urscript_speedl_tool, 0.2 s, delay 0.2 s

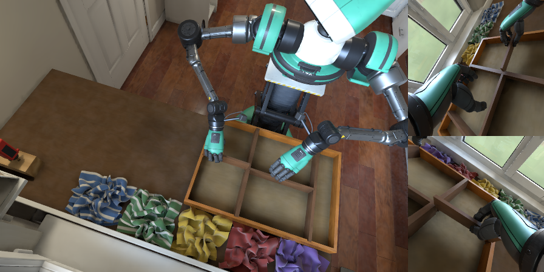R 136 959 417, 18 98 -12, -19 -9 -98, 3, tips 16 37 124, 20 56 125, 8 54 125, -12 56 120, -27 53 109. L 353 861 342, 0 100 0, 84 0 54, 66, tips 15 -6 125, 21 -87 126, 4 -88 126, -12 -88 122, -27 -90 109. Base. Camera 1764, 6 88 47, 100 -7 0

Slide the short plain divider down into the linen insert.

speedl(in_tool([-0.002, 0.001, 0.006, 0.00, 0.00, 0.00]), a=5) # right
rq_move(255) # right
set_thumb([0.000, 0.000, 0.000]) # right
set_index([0.000, 0.005, 0.002]) # right
set_middle([-0.002, 0.007, 0.005]) # right
set_ring([0.000, 0.000, 0.000]) # right
set_little([0.000, 0.000, 0.000]) # right
speedl(in_tool([0.000, 0.000, 0.000, 0.00, 0.00, 0.00]), a=5) # left
rq_move(80) # left
set_thumb([0.000, 0.000, 0.000]) # left
set_index([0.000, 0.000, 0.000]) # left
set_middle([0.000, 0.000, 0.000]) # left
set_ring([0.000, 0.000, 0.000]) # left
set_little([0.000, 0.000, 0.000]) # left
set_base([0.000, 0.000, 0.00])
